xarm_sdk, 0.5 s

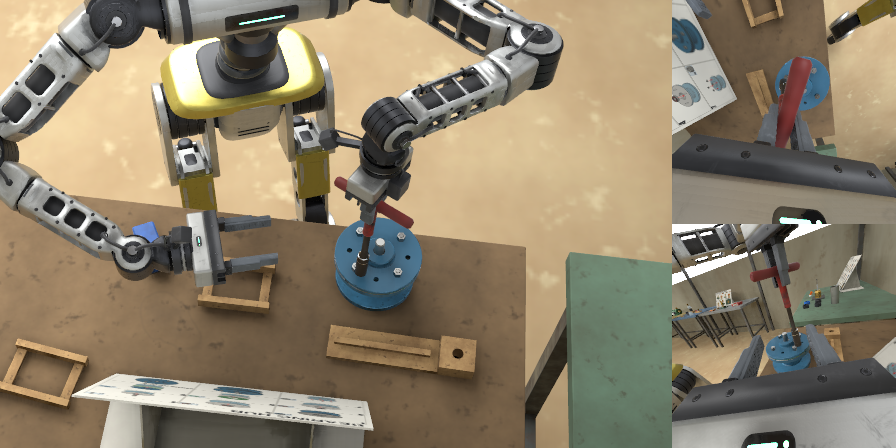R 392 -64 1010, 10 100 0, 100 -10 -1, 60. L 415 99 1070, 3 -4 -100, -63 78 -5, 17. Base. Camera 1249 -288 2466, -50 20 -84, 28 96 6
right.set_servo_cartesian([391.8, -64.3, 1010.3, -111.7, -89.6, 16.2])
right.set_gripper_position(460)
left.set_servo_cartesian([415.0, 98.5, 1070.2, -177.2, -0.1, -140.9])
left.set_gripper_position(134)
base.move(0.0, 0.0, 0.0)

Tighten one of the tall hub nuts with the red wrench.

right.set_servo_cartesian([391.6, -64.2, 1010.4, -112.3, -89.6, 16.8])
left.set_servo_cartesian([415.0, 96.7, 1079.8, -177.9, -0.1, -141.0])
left.set_gripper_position(0)
base.move(-0.2, 0.0, 0.0)
